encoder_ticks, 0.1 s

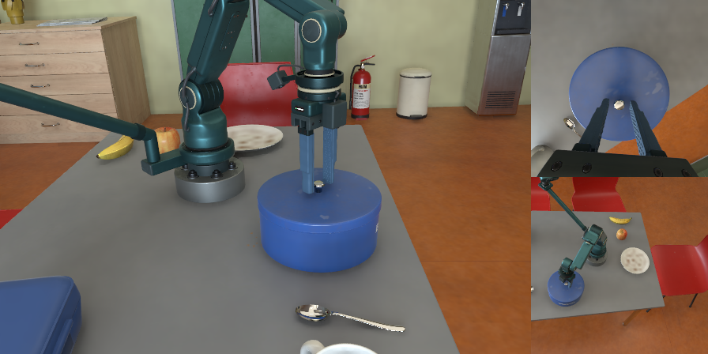R joints -11 23 93 0 64 11, 297 14 109, 0 0 -100, 0 100 0, 37. Camera 722 -458 415, -69 59 -43, 66 75 -4
1928,2310,3105,2049,2777,2168,37

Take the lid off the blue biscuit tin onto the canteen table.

1928,2317,3120,2049,2754,2168,37
